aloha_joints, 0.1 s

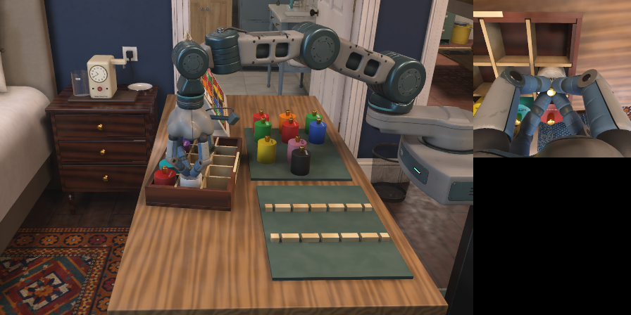R joints 13 -31 62 38 6 79 -24, 735 125 85, 1 -2 -100, 79 61 0, 9, tips 0 -16 155, 13 0 154, 0 12 154, -14 0 154. Torso joints 597. Base. Camera 684 1111 585, -5 -90 -43, -100 4 2
[0.220, -0.548, 1.078, 0.670, 0.101, 1.386, -0.427, 0.06, 0.000, -0.016, 0.155, 0.013, 0.000, 0.154, 0.000, 0.012, 0.154, -0.014, 0.000, 0.154, 0.597, 0.000, 0.000, 0.000]

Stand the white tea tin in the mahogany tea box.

[0.221, -0.548, 1.077, 0.670, 0.101, 1.386, -0.428, 0.05, 0.000, -0.017, 0.155, 0.014, 0.000, 0.154, 0.000, 0.013, 0.154, -0.015, 0.000, 0.154, 0.598, 0.000, 0.000, 0.000]
